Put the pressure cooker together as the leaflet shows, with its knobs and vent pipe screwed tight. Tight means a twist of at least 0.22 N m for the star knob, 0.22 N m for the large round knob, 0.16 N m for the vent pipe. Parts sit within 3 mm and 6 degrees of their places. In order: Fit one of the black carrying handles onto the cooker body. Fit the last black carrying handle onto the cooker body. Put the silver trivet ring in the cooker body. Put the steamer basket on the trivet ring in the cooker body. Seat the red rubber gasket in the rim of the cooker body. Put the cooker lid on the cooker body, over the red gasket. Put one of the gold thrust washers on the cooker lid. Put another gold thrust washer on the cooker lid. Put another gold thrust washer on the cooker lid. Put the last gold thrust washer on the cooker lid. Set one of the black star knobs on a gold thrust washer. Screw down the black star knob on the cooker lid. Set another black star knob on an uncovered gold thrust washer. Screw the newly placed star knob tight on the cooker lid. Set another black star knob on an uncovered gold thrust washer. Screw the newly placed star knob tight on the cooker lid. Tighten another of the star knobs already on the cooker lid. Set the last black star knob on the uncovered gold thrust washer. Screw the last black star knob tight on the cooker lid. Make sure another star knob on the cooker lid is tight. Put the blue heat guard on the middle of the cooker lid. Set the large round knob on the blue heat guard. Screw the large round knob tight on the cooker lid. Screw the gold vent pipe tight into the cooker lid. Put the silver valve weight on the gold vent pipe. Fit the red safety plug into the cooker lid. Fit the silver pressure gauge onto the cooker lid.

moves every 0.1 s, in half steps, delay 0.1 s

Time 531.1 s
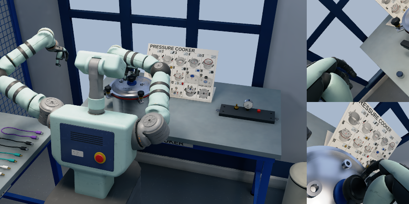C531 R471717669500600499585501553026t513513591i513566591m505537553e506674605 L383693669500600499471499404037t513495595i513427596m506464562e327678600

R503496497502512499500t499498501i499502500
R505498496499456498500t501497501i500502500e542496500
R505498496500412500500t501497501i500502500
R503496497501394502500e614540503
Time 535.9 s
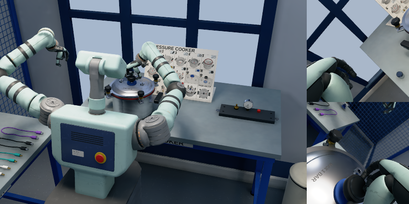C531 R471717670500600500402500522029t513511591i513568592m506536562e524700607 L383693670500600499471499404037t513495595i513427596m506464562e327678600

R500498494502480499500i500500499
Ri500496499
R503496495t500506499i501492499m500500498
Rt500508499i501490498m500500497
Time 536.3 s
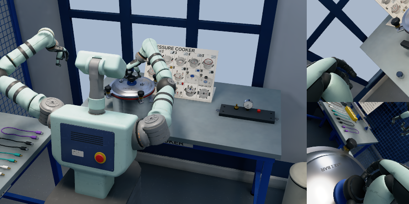C531 R471717670499600500400499494027t513513591i513568591m506536562e515697609 L384693669500600499471499404037t513495595i513427596m506464562e327678600

R501496496500500500500
R503496495500524500500m500500497
R503496497499570498500t501508498
R505496496500600500500m500500497
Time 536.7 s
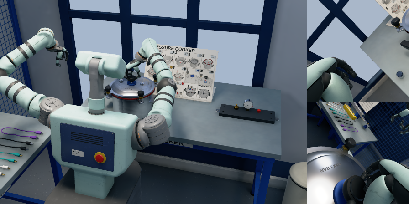C531 R471717670500600500400500502025t513513591i513565591m506536559e518698609 L383694670500600499471499404037t513495595i513427596m506464562e327678600

R505496494502608501500
R505496494502608501500
R503496495501608502500m500500498e525468486
R503496495501610502500
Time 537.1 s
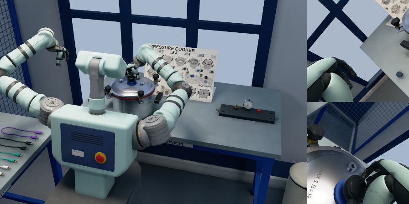C531 R471717670501600500430501572025t513514591i513566591m506536556e534699603 L384693670500600499471499404037t513495595i513427596m506464562e327678600

R503496495502610499500
R503496495502610499500m500501498
R501496496500610500500
R501496496500610500500
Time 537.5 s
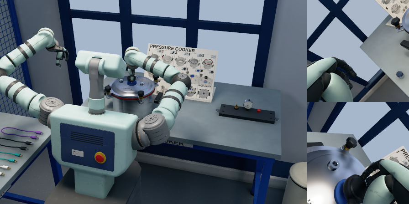C531 R471718669500600499506501600025t513514590i513566591m506537554e531686603 L383694670500600499471499404037t513495595i513427596m506464562e327678600

R503496495501608498500
R503496495501610498500t500503499i500495499
R503496497499610498500t499500500i500500501
R503494497501584498500t499499500i500501500
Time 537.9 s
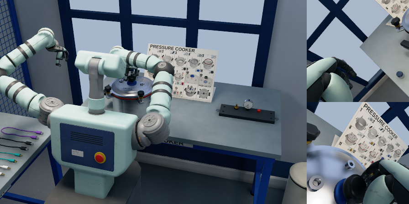C531 R471718669499600499578501562025t514514590i513566591m506537553e510673604 L383694670500600499471499404037t513495595i513427596m506464562e327678600

R503494497501538498500t499499500i500502500
R505498496500484500500t499498500i499502500
R505498496500432500500t499498501i499502501
R505496496500400500500e610528504 Le500500500
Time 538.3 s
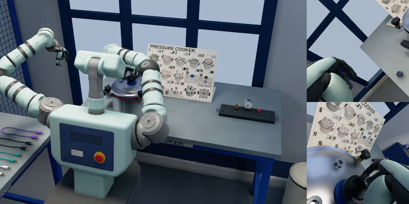C531 R471718669500600499593500536029t513512591i513568591m506537553e499672604 L383694670500600499471499404037t513495595i513427596m506464562e328678600

R503496497501390502500t499499500i500501500
R502496499501390502500t500499500
R500496500502390501500m500499504
R500496500502390501500m500499506
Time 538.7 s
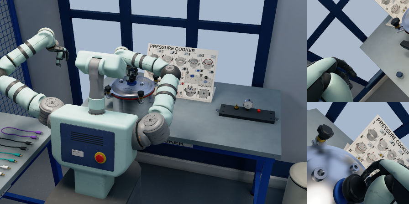C531 R472718669501600499541501591031t512510591i513570592m506537553e523680604 L384693669500600499471499404037t513495595i513427596m506464562e327678600

R502494499501388502500t500499500m500499507
R502494499501390502500m500500505
R502496499502390501500m500500503
R502496499501390502500
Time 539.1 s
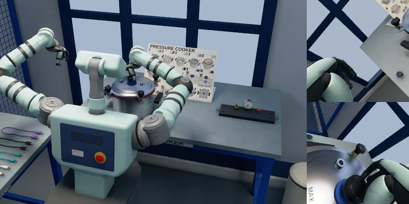C531 R471717670501600499470502595031t512509592i513570592m506536560e535694603 L383693670500600499471499404037t513495595i513427596m506464562e327678600

R500496500501390502500m500500501
R500498500501392502500t501505499i501495500
R499498498501392502500
R498496494501416502500
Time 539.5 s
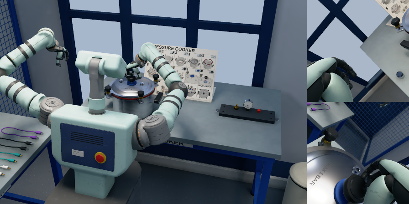C531 R471717670501600500405501532030t513510591i513569592m506536562e527700606 L384693670500600499471499404037t513495595i513427596m506464562e327678600

R498496494502460499500t501505500i500502500
R503496495501516498500t499502500i500498499
R505496496499570498500t499505499i500494498m500500498
R505498496500600500500t500508498i501491497m500500497
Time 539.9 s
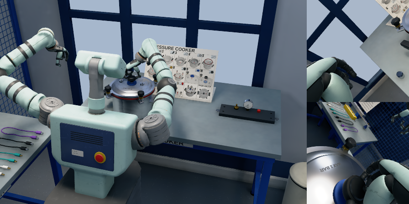C531 R471717670500600500400500501027t513513591i513568592m506536562e518698608 L383694670500600499471499404037t513495595i513427596m506464562e327678600

R505498494502610499500i501492498
R503496495502610501500t501508498i501492498m500500497e552486478
R503496495502608501500
R503496495501610502500m500500497
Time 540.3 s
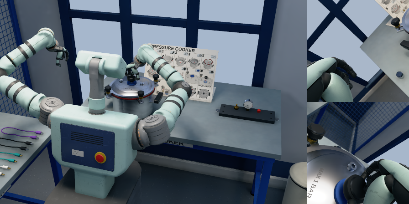C531 R471718670501600500430501572025t513514590i513566591m506536559e534698603 L383693669500600499471499404037t513495595i513427596m506464562e327678600

R501496496502610501500t501507499
R501496496502610499500
R501496496502610499500m500500498
R501496496502610499500
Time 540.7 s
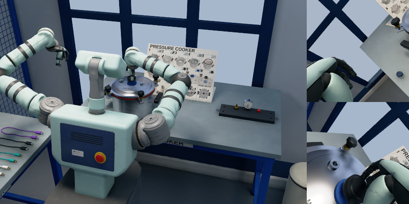C531 R472718670500600499506501600024t513514590i513566591m506536556e530685603 L383693669500600499471499404037t513495595i513427596m506464562e327677600

R503496495502608499500
R503496495501610498500t501504500i501496500
R503496495501610498500t499500500i500500501m500500501
R501494496501584498500t499499500i500501500
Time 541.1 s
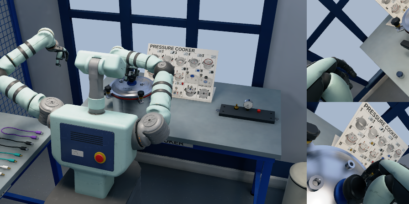C531 R471718669499600499578501563025t513513591i514566591m506536554e510673604 L383693670500600499471499404037t513495595i513427596m506464562e327677600

R501494498501540498500t499499500i499502500
Rt499498500i499502499
Rt499497501i499502500
Rt500498501
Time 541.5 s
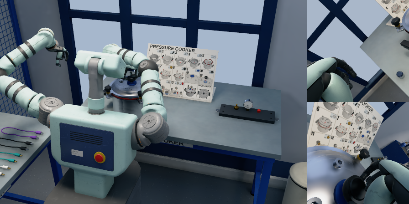C531 R471718669500600499596500528028t512512591i513568591m506536555e496672604 L383694670500600499471499404037t513495595i513427596m506464562e327677600

hold
R501498498501492502500t501500500
R501500498501454502500m500500502
R503498497500412500500t501499500m500500505
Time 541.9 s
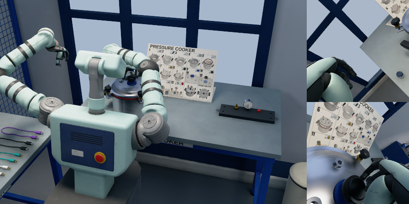C531 R471718669500600500595500531031t512510592i513569591m506536555e497671604 L383694670500600499471499404037t513495595i513427596m506464562e327677600

R505496496500394500500m500500505e616538504 Le501502504
R505496496501392502500m500500504
R504496499501392502500
R500496500500390500500m500500502
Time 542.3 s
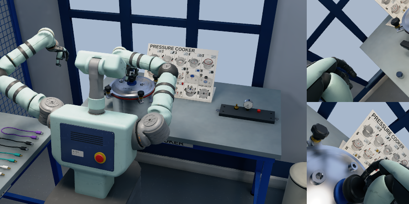C531 R472718669500600500550500587031t512509592i513569591m506536560e520677604 L384693669500600499471499404037t513495595i513427596m506464562e327678600

R500498500500390500500i500501501
R502498499501392502500
R502498499499392502500
R502498499499392502500
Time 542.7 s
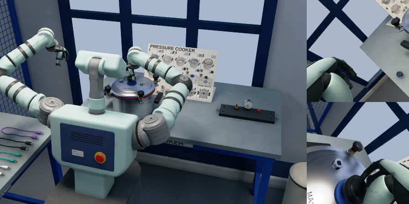C531 R471717670501600500470501595032t513509592i513570592m506536562e535692602 L383693670500600499471499404037t513495595i513427596m506464562e327678600

R502498499501390502500
R500498500501390502500t500502499i500497499
R498498499500392500500t501505499i501495499
R497496497500400500500
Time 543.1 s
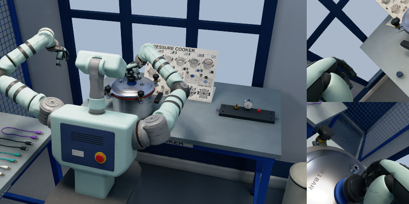C531 R472717670500600500409500541031t513509592i513570592m506536562e529700605 L384693670500600499471499404037t513495595i513427596m506464562e327678600

R498498494501438502500t501504500i500501500
R500498494502486499500t500501500i500499500
R505496494501542498500t499504499i500496499m500500499
R505496496499588498500t500507498i501492498m500500497
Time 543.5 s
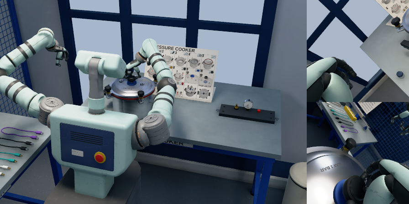C531 R471718670499600500400499496027t514512591i513568592m506536562e517697609 L383694670500600499471499404037t513495595i513427596m506464562e327678600

R505498496500606500500t501508498i501492498
R503496495502610499500t501507499m500500497
R503496495502610499500i501492498m500500497
R503496495502610501500e514460490
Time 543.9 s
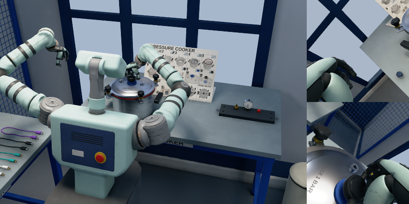C531 R471718670501600500423501564025t513514590i513566591m506536559e533698604 L384693669500600499471499404037t513495595i513427596m506464562e327678600

R503496495502610501500t501507499m500500497
R503496495502610501500
R501498496502610499500
R501496496500608500500m500500498
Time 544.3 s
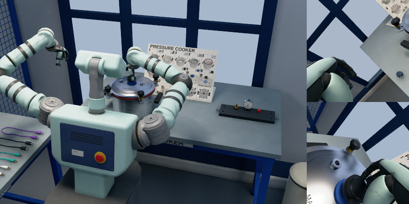C531 R472718670500600499496501600025t513514590i514566591m506536556e532687602 L383693670500600499471499404037t513495595i513427596m506464562e327677600

R501496496502608499500
R503496495501610498500t500506499i500494499
R503496495499610498500t500502500i500498500m500500501
R501496496501600498500t499500500i500501500
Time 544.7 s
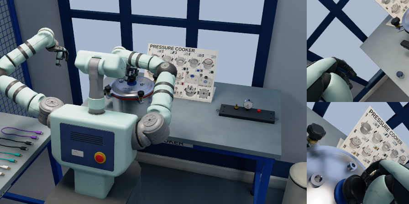C531 R471718669499600499571501570025t513513590i514565591m506536554e513673604 L383693670500600499471499404037t513495595i513427596m506464562e327677600

R503496495501562498500t499499500i500502500
R503496497501514498500t499498500i500502500
R505498496500458500500t499497500i499502500
R505498496500412500500t501497501i500502501
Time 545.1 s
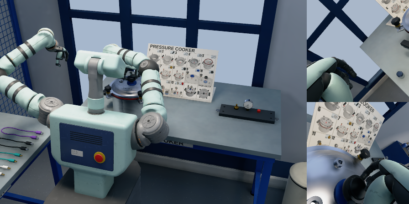C531 R471718669500600500595500531028t512512591i513568591m506536555e497671604 L383694670500600499471499404037t513495595i513427596m506464562e327677600

R503496497501392502500
R502496499501390502500m500500501
R502496499501390502500m500500504
R500496500501390502500m500500505
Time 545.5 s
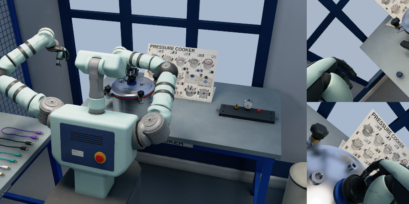C531 R472718669500600499550501586031t513509592i513570592m506536555e520676604 L384693669500600499471499404037t513495595i513427596m506464562e327677600

R500496500502390501500m500500505
R502496499502390501500i499500500
R504496499501390502500
R502496499501390502500m500500501
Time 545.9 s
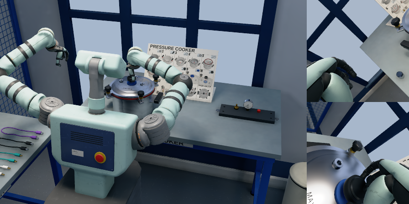C531 R471718670501600499470501595031t513509592i513570592m506536561e535691602 L383693670500600499471499404037t513495595i513427596m506464562e327677600

R500496500501390502500
R500498500501390502500t500502499i500497500
R499498498501392502500t500504499i501495500
R499496496501400502500t500504499
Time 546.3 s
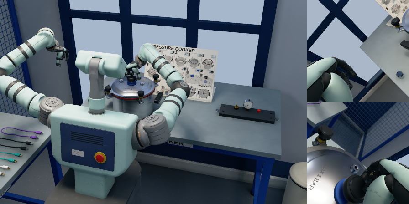C531 R471718670501600500409501542031t513509591i513569592m506536562e529699605 L384693670500600499471499404037t513495595i513427596m506464562e327677600

R498496494502438501500t501506500i500502500
R500496494502478499500t500502500i500499499
Rt499503499i500496498
Rt500506499i501492498m500500498
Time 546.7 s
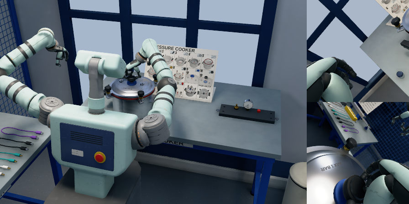C531 R471718670499600500400499494027t514512591i513568592m506536562e516696609 L383694670500600499471499404037t513495595i513427596m506464562e327677600

R501498496499510498500t500508499i501491498m500500497
R501496498499548498500
R503496497500588500500t501509498i501492498m500500497
R505496496502606501500
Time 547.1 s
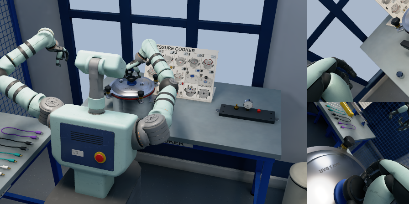C531 R471718670501600500400501509026t513512591i513565591m506536559e521698608 L383694670500600499471499404037t513495595i513427596m506464562e327677600

R505496496502608501500m500500497e560494478
R503496495501608502500
R503496495501608502500
R503496495501608502500m500500497
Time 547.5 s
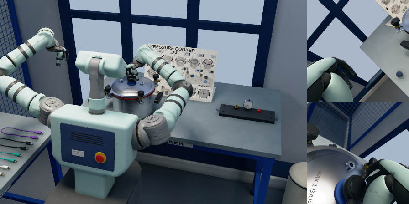C531 R471718670501600500439501579025t513514591i513566591m506536556e535696603 L384693669500600499471499404037t513495595i513427596m506464562e327678600

R503496495500610500500
R501496496500610500500
R501496496502608499500
R503496495502608499500m500501499
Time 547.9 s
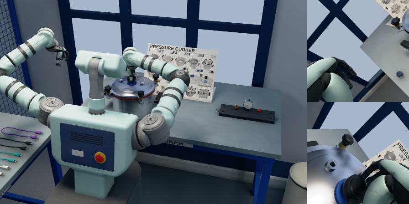C531 R471718669500600499517501599025t514514591i513566591m506536553e529682603 L383693670500600499471499404037t513495595i513427596m506464562e327678600

R503496497499610498500t500506499i501494499
R503496497499610498500t500502500i500498500m500500501
R503496497502602499500t499500500i500501500m500499501
R501496498502562499500t498500500i499502500
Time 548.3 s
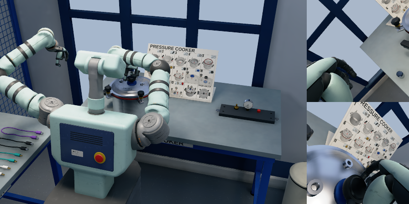C531 R471718669500600499584501554026t514513591i514566591m506537553e505671604 L383694669500600499472499404037t513495595i513427596m506464562e327678600

R503496497502514499500t499499500i500503500
R505498496500456500500t500498500i499503500
R505498496500412500500t501498500
R503498497501394502500
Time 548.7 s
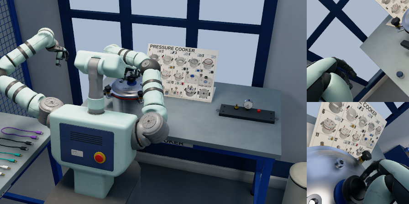C531 R471718669501600499591500542029t513511591i513569591m506536554e501670603 L383694670500600499471499404037t513495595i513427596m506464562e328678600

R501496498501390502500e615556501
R500496500501388502500
R500496500501388502500i500500501m500500503
R500496500501390502500t500499501m500500505
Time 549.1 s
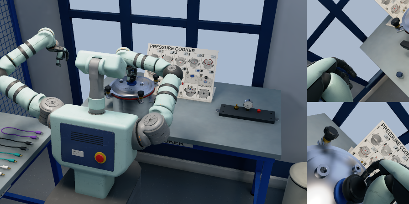C531 R472718669501600499532501595031t513510591i513570591m506536554e525679603 L384693669500600499471499404037t513495595i513427596m506464562e327678600

R502496499501390502500t500499500m500500505
R502496499501390502500m500501505
R502494499503388503500
R500494500501390504500m500500503
